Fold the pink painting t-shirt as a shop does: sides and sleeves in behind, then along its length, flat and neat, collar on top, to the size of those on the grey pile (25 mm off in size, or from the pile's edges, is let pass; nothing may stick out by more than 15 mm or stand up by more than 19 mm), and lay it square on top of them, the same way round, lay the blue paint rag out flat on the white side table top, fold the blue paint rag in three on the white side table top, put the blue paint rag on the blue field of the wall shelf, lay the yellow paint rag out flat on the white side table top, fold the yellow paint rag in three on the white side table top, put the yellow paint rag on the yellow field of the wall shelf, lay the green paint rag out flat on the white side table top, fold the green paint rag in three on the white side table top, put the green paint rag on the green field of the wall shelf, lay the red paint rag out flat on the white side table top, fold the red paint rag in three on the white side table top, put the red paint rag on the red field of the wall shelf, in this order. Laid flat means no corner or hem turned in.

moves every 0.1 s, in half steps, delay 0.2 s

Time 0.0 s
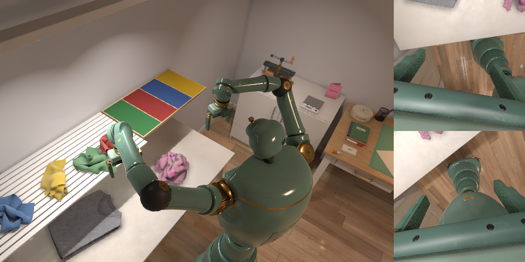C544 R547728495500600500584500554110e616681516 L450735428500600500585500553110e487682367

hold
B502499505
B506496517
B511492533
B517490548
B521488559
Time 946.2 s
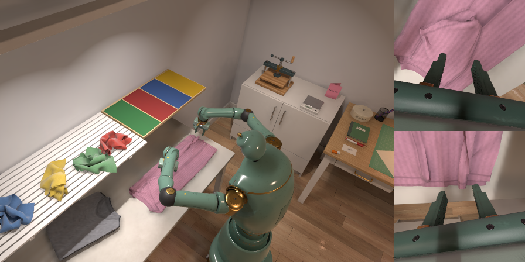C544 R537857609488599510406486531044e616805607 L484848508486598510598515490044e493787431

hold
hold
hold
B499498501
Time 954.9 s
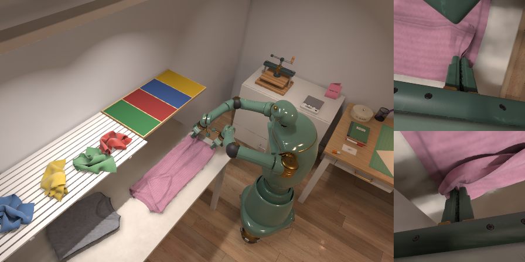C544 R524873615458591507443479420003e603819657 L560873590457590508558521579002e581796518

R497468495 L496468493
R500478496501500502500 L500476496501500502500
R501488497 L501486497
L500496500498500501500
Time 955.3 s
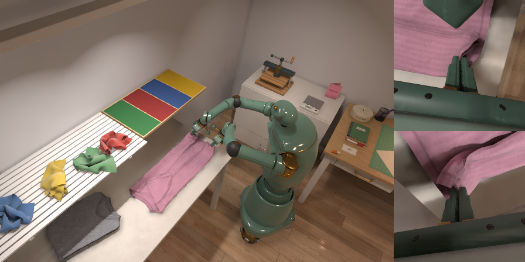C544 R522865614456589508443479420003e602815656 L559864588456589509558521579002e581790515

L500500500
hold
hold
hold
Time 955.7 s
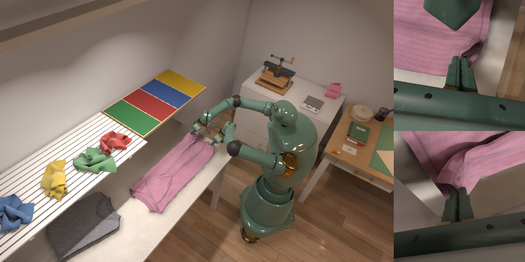C544 R522864613456589509443479420003e602815656 L559863588455589508558521579002e581790515

hold
R505516504498498489500 L505516504501498490500
R510532508496496479500 L508532509500498481500
R511540510495496473500 L509540511500498477500
R509538511495498473500 L510538508500496477500
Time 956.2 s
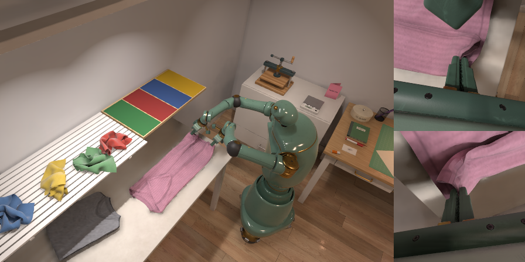C544 R523867614461592507443482420003e601816655 L560866588460591508558518579002e581793516

R510538508495496473500 L510536508501496478500
R510534508497496476514 L511532510500498481510
R507516507499498484510 L508516509500500488500
R506496506500500496516 L504496507500500496520
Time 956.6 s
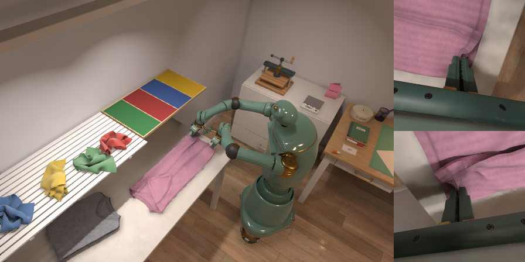C544 R525875616480598503442491419006e599818650 L562874590476597507558509581005e581801518

R508480509500500500500 L506482506
R510476513500500500540 L509476511500500500531
R512476516500500500531 L512476516
R513478518 L514480519
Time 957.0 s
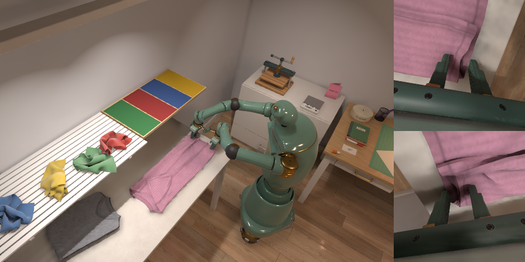C544 R526875618485599502442493419033e599817650 L563874592479598507559507581033e581801519

R510486513 L510488513
hold
hold
hold
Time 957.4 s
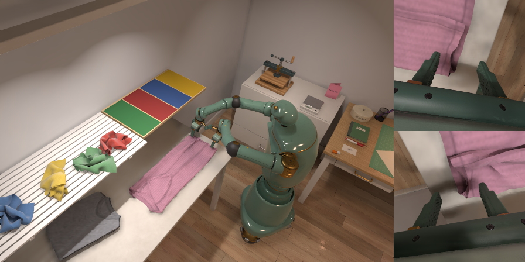C544 R529871621484599502442493419064e601815655 L565870595479598506559507581064e582798522

R502510496500500500503e498498497 L500512500501500502503
R503524493500500500496 L497526499501500502496
R500532493 L496532498
R500532493502500499486 L496530498500500500492
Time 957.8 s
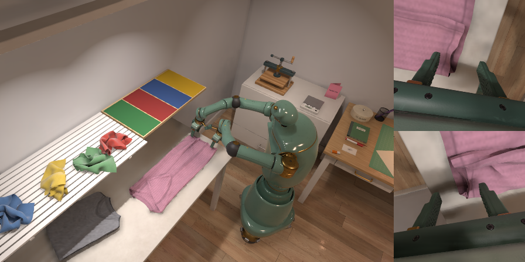C544 R529872621485599502442493419067e601815654 L565871595479598507558507581067e582799522

R499518494 L495518496
R497506492500500500492 L496506493500500500491
R495506492 L495500492
R493506493500500500492 L493502493500500500492
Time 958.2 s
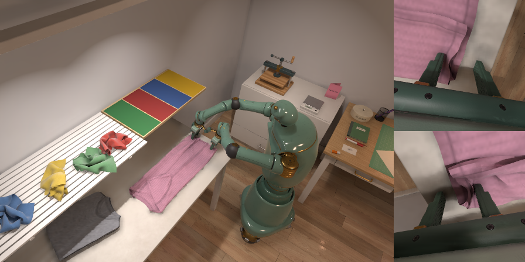C544 R528878619485599503442494419051e600818652 L564877595479598507559507581051e582803522

R495506492 L492502491
R496506493500500500490 L492502491500500500491
R496506493 L492502491
R496506493502500499490 L495504492500500500490
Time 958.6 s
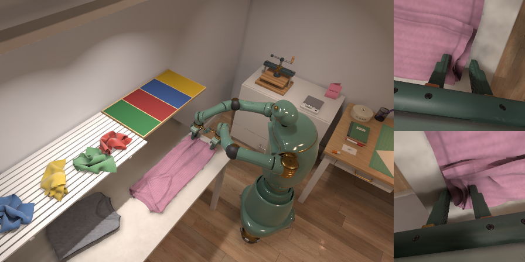C544 R527878617485599502442493419035e599818650 L562877593479597507558507581034e582803521

R495506492502500499490 L495502492500500500490
R496506493502500499493 L494502490500500500492
R496506493500500500493 L492504491500500500492
R496506493 L493504493
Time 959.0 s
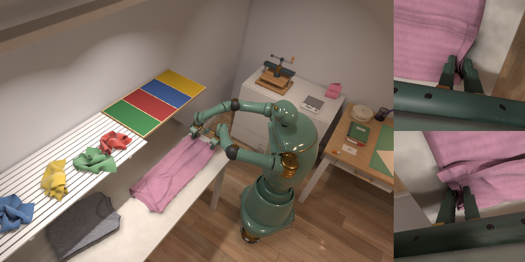C544 R526878616485599502442493419014e598818648 L561877592479597507559507581015e581803519

R497506495 L496504493
Le499494498
hold
hold
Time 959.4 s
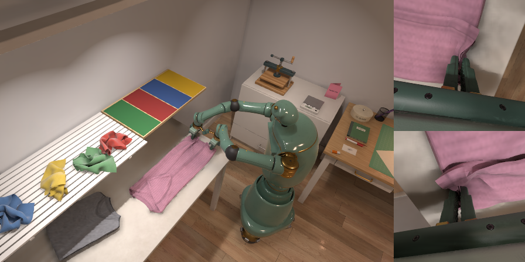C544 R525878615485599502442493419006e598818647 L560877590478597507559507581006e581803518

hold
R500504500502500499497 L499500498499500498497
R500502500 L500498500
R500498500 L498496501
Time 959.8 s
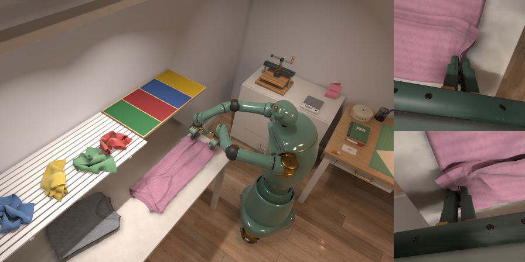C544 R525878614485599502442493419006e598818646 L560877590479597507559507581006e581802518

R500496500501500502500 L498494501501500502500
R497490499501500506500 L499490498502500503500
R494482499504502510500 L497484492503500505500
R491462494507502515500 L496466486504500510500
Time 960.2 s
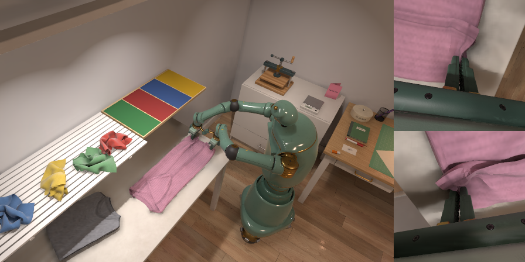C544 R525877614484599503442493419005e598818647 L560876590478597507559507581003e581801517

R487442487510502520500 L494448483504502514500
R486432485509502522500 L491438482506502517500
R487434482508502521500 L488436481505502520500
R485438479507502519500 L486436481505502520500
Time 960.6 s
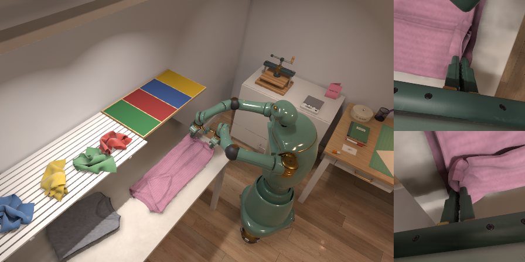C544 R522867612472596509442491419005e598813649 L558867587470595511559510580003e579793511

R483436477507502519500 L485438479507502519500
R483438477508502516500 L483440477507502515500
R484440475508502514500 L482440476506500510500
R481442474508502514500e486464471 L482440476505500508500
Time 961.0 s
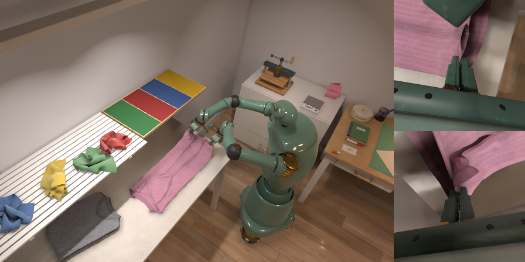C544 R519854608459590514443486419005e596807647 L555854582457589516558514580003e580785503

R481444474509502511500 L482442476505502508500
R483444473509502511500 L481442477505502508500
R482446471507502512500 L480444472504500507500
R480448468509502511500 L478446469506500506500
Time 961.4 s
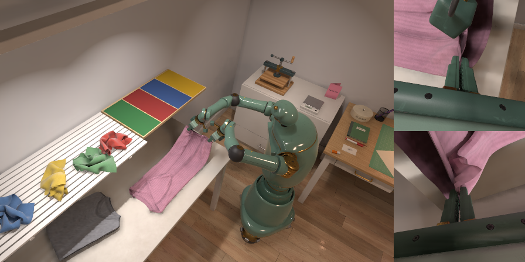C544 R515842603452585520443487419005e594801642 L551842578452585520558514580003e581780496

R481452465510502508500 L479452466508500505500
R478452462511500507500 L477454463508500502500
R477452460511500507500 L478452462508502502500
R477452463511500507500 L478452462508500502500
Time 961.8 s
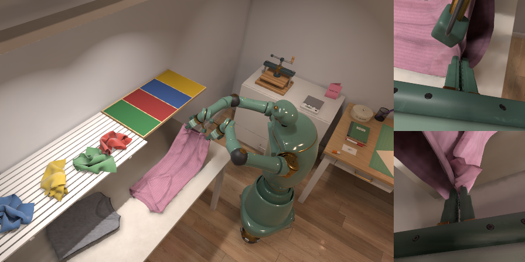C544 R510830595446580527442489419005e591794629 L546830570448582525558512581003e583775484

R478454462509500506500 L478456462508500502500
R484464470508502505500 L481466469
R489474479507502503500 L487474480503500501500
R495486492504500502500 L494486490
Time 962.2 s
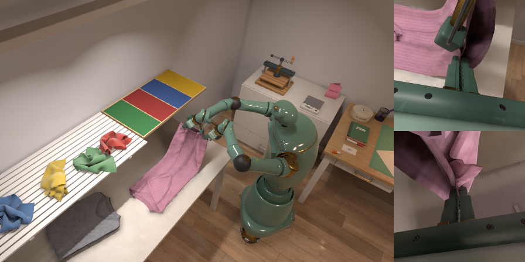C544 R505820587443576533442492419005e590790614 L541820562447580530558508581003e585775474

R499494498 L499494498501500502500
hold
hold
hold
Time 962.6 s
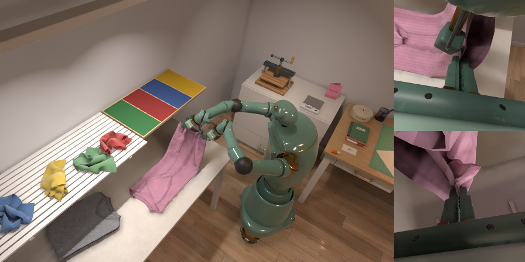C544 R504818585443574535442494419005e591789611 L539818560447579531558507581003e586775473

hold
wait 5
B501501500
B503505500
B506510500
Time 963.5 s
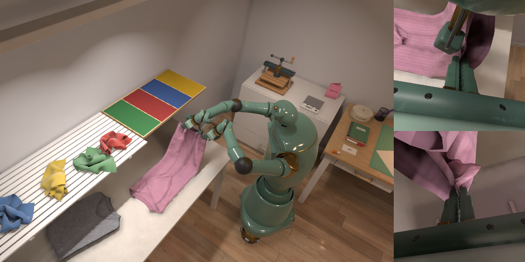C544 R504818585443574535442494419005e590789611 L539818560447579531558508581003e586775473

B509514500
B511518500
B513522500
B515526500
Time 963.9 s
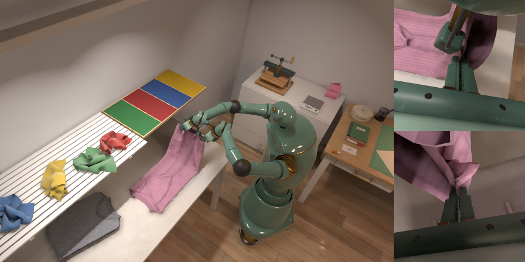C544 R499818579443574535442494419005e586789605 L535818554447579531558508581003e581775467

B516528500
B518530500
B519531500
B519531500
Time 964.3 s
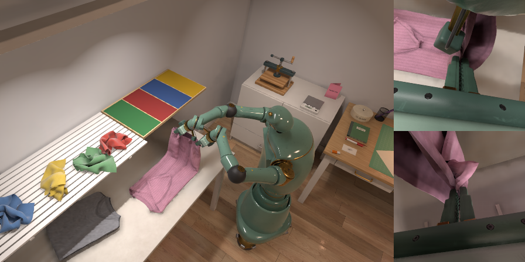C544 R491818568443574535442494419005e578789594 L527818543447579531558508581003e573775456

B519532499
B518530500
B517528500
B515526500
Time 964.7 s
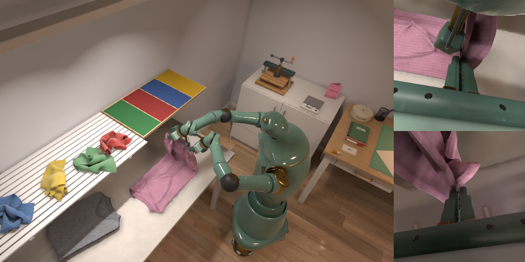C544 R483818557443574535442494419005e571789584 L518818532447579531559507581003e566775446

B513523500
B512519500
L503498501 B509515500
B506511500
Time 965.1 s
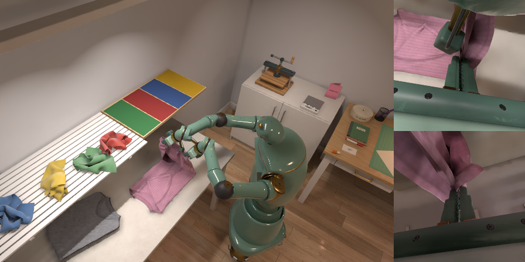C544 R475818545443574535442494419005e561789572 L510818521447579531559507581003e556775434

B504506500
hold
hold
hold
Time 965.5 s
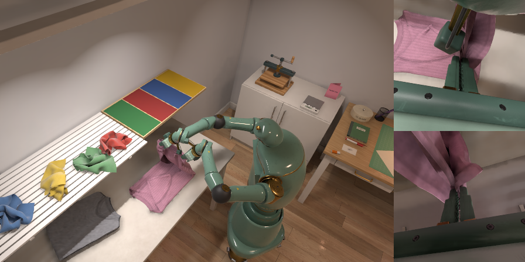C544 R472818543443574535442494419005e559789569 L508818518447579531559507581003e554775431

hold
hold
hold
hold
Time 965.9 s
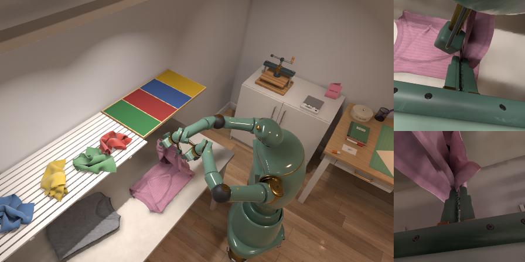C544 R472818543443574535442494419005e559789569 L508818518447579531559507581003e554775431

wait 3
R503498501
R504498502 L504498502 B501501500
R503498505 L505498504 B501502500
R504500507 L506500506 B502503501
R508498509 L508498509 B503504501
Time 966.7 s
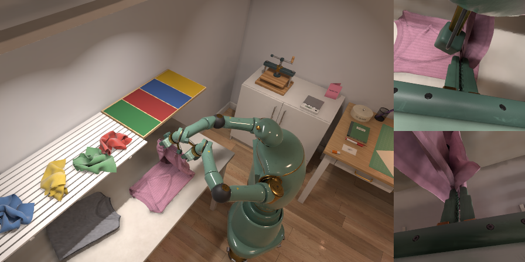C544 R473818543443574535442494419005e559789570 L508818518447579531558507581003e554775431

R509498511 L509498511 B503504501
R510500513 L510498513 B503505501
R512500516500502500500 L511498514 B504506501
R512498516 L511500514500502500500 B505507502
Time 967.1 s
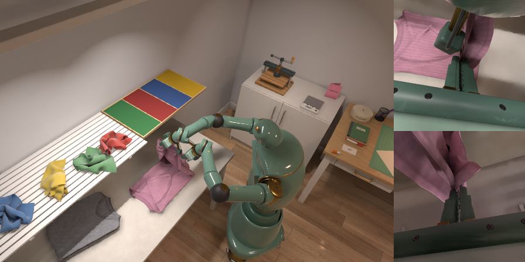C544 R472818543442574535442494419005e558789571 L508818518447579531558507581003e553774431

R512498519 L512500516 B505508502
R514500519 L514498519 B506509502
R518498522 L517498520 B506509502
R518498524 L517500523 B506510502
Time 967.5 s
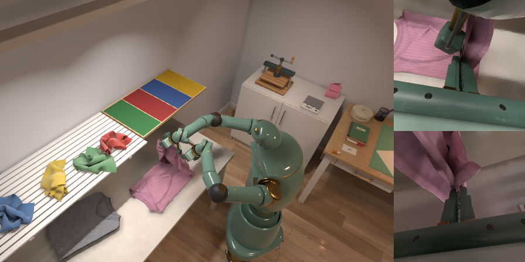C544 R472818543442574535442493419005e554789574 L508818518447579531558508581003e550773430

R519498526500502500500 L518498524 B507510502
R519500526 L519496523500502500500 B508511502
R520500528 L520498525 B508512502
R520500528 L521500527 B508512503
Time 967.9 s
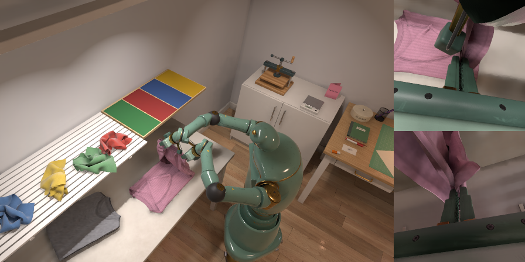C544 R473818543442574535442493419005e552789577 L508818518447579531558508581003e548772430

R521498529502502499500 L522498528 B508512503
R522498531 L521498529500502500500 B509513503
R523498533500502500500 L521498529 B509513503
R522500531 L522500528 B509514503
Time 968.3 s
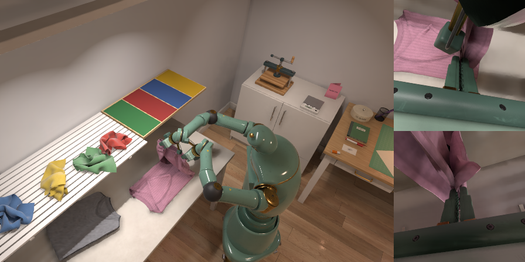C544 R473818543442574535442494419005e549789579 L508818518447579531558508581003e544770430

R525498532 L525498532 B509514503
R525498532 L525498532501502502500 B510514503
R524500535502502499500 L525498532 B510514503
R523500533 L522498531 B509514503
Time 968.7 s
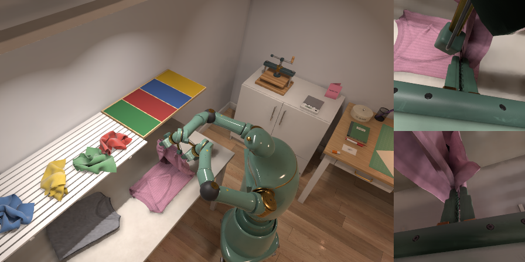C544 R473818542442574535443493418005e546789582 L508818518447579531558508581003e539768429

R526496534500502500500 L523498530500502500500 B509514503
R526496534 L526498531 B510514503
R523500533499502498500 L523498530 B510514503
R521500534 L522500531 B509514503
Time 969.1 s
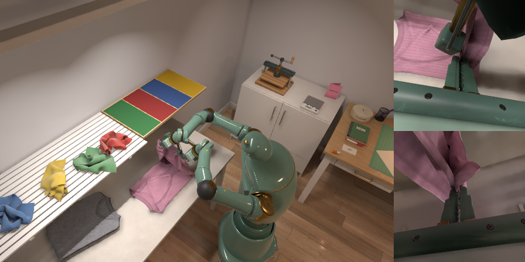C544 R473818542442574535442493419005e545789582 L508818518447579531558508581003e537767429

R522498531 L522498531500502500500 B509513503
R525498532500502500500 L523496530 B509513502
R522500531 L521498529 B509513502
R521500529 L522500528 B508513503
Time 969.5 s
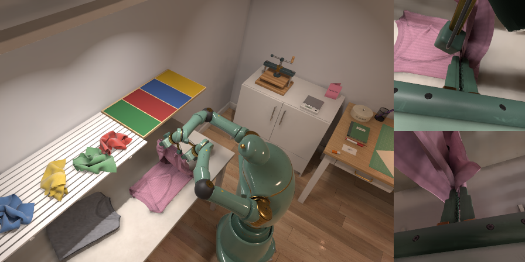C544 R472818543442574535442493419005e543789583 L508818518447579531558508581003e534766429

R521498527 L521500527500502500500 B508512503
R521498527503502501500 L520498525 B508512502
R518498529 L518498524 B508512502
R518500524 L518498522 B507510503
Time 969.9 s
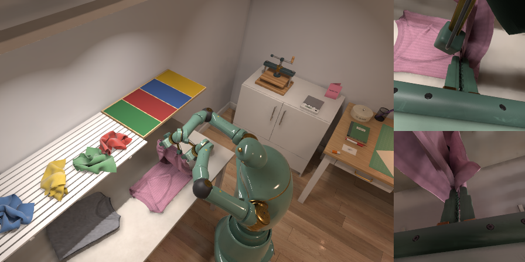C544 R473818542442574535442493419005e543789583 L508818518447579531559508581003e532765430

R518498522 L518498522 B506510503
R517498523 L517498523500502500500 B506509502
R514498519500502500500 L513498518 B506508501
R512500519 L513500518 B506508501
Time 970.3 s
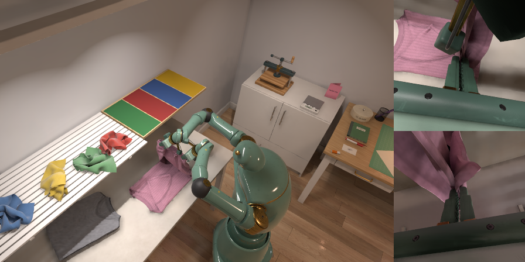C544 R473818542442574535442494418005e543789583 L508818517447579530558508581003e530764430

R512498516 L512498516 B505507502
R513498513 L513498513 B504506502
R510498513 L512498511 B503506501
R507498512 L508498509 B503505501
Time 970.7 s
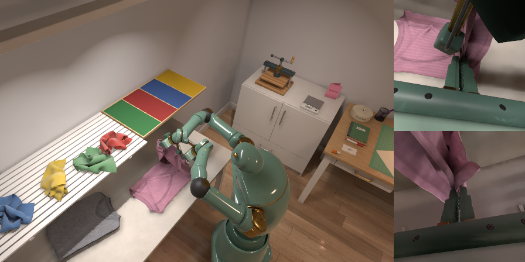C544 R472818542442574535442494419005e543790583 L508818517447579530558508581003e529764430

R507498507 L507498507 B503504501
R506500506 L506500506 B502503500
R504500507 L505498504
B501501500
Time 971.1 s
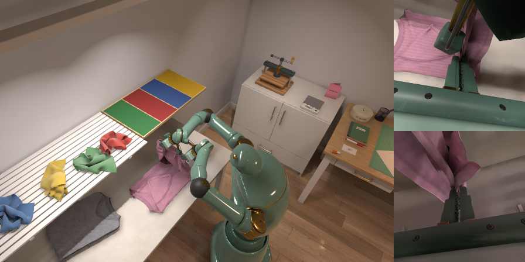C544 R472818542442574535442494419005e543790582 L508818517447579530558508581003e529764430

R503498501
hold
hold
hold
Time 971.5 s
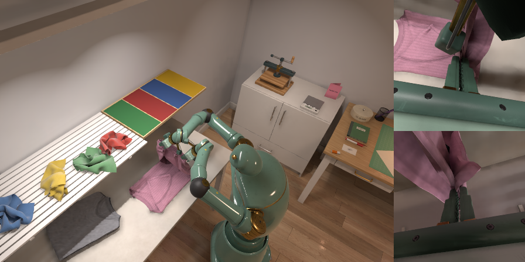C544 R472818542443574535442494419005e543790582 L508818517447579530558508581003e528764430

hold
hold
hold
hold
hold
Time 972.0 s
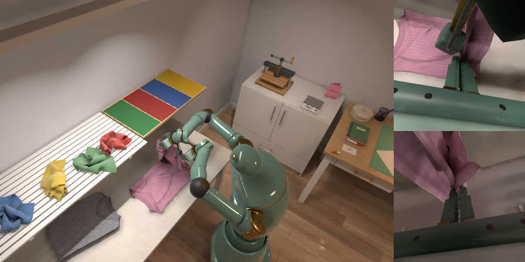C544 R472818542442574535442494419005e543790582 L508818517447579530558508581003e528764430

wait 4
R496504490503500501500 L496506490503500501500
R491512482504500500500 L490512480504500500500
R484522467507500500500 L484522467507500500500
R479528459509500499500 L481530458509500499500
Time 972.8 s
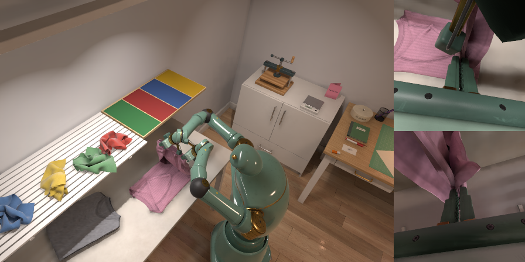C544 R472818542442574536442494419005e542790582 L508818517447579531558507581003e528764429

R479530454509500499500 L480532453509500499500
R478530453510500501500 L478532453510500501500
R478534453510498501500 L475534452510500501500
R474536455506498499500 L476534454509502499500
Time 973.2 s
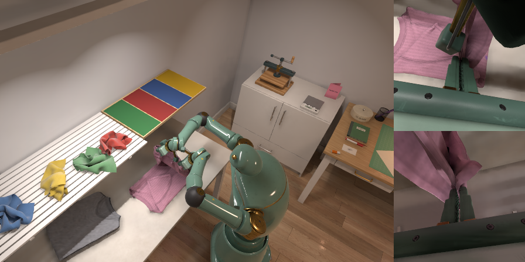C544 R468824533443572540442499419005e535791574 L503824508447577536558502581003e523768418

R474538458504500495500 L474536458507502496500
R470538460500500493500 L470538460503500493500
R472538463500500493500 L471540461500500493500
R473538465500500493500 L474540462500500493500
